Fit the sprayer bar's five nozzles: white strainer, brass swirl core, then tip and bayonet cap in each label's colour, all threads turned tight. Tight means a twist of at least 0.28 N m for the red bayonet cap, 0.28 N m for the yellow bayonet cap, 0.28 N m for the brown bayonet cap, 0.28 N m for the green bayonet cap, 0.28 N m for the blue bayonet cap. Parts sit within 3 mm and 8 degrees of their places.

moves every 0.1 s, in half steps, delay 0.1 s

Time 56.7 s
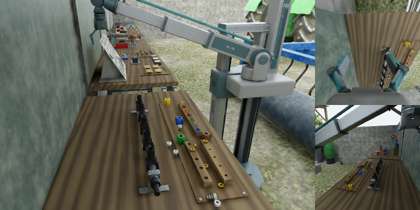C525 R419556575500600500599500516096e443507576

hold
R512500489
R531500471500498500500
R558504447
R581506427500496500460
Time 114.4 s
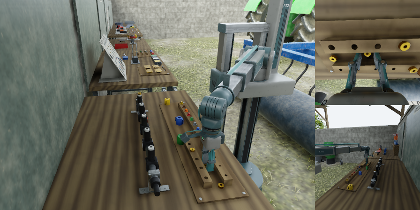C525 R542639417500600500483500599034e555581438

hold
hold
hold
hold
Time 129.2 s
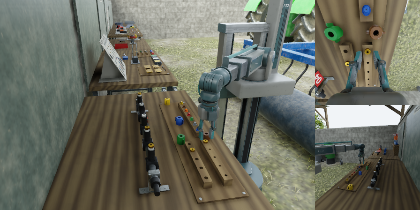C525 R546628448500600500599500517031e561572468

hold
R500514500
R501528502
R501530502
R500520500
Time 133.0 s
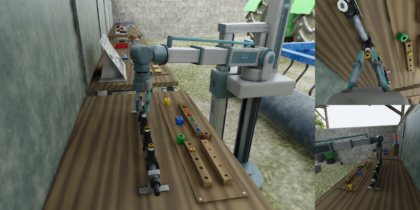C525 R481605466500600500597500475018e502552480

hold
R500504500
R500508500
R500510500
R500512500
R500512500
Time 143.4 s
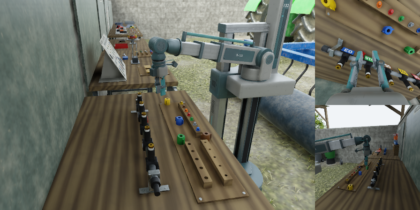C525 R505605515506600504557499418026e526553525

R613544580508512490500
R610554577508510490500
R596570568506508491500
R578580556505506494500
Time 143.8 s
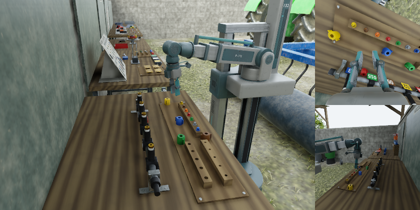C525 R524612529512599507552500415026e541561535

R549578536504506495500
R528568519
R510544508
R504522502
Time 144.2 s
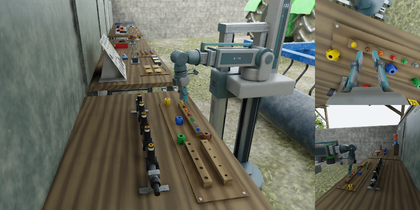C525 R532625535515598508549500413026e547571539

hold
hold
hold
R500512500
R500526500
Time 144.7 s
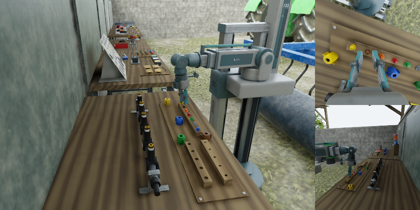C525 R533626535515598508549500413026e547572539

R500532500
R500530500
R500520500
R500512500
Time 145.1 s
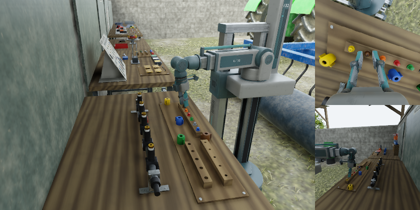C525 R533631535515598509549500413026e547575539

hold
hold
R500500500500500500483
hold
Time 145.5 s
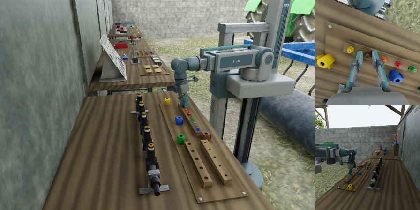C525 R533632535515598508549500413026e547576539

hold
hold
hold
hold
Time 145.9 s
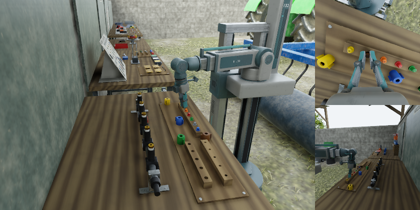C525 R533632535515598508549500413011e547576539

R500496500500500500497
R500474500500500500497
R498446497500500500497
R489416484500498500497
R476398465500496500497
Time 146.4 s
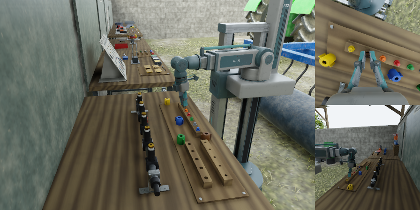C525 R532627534515598508549500413011e547570539

R456398440500494500500
R441406422500492500500
R428422404500492500500
R423436395500490500500
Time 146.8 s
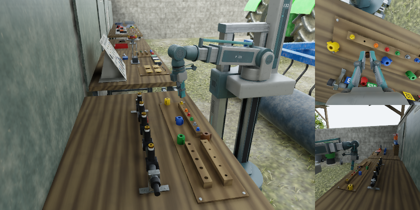C525 R526611525515599509552500415011e538557528

R419450390500490500500
R415458388500490500500
R416466386500490500500
R416472386500488500500
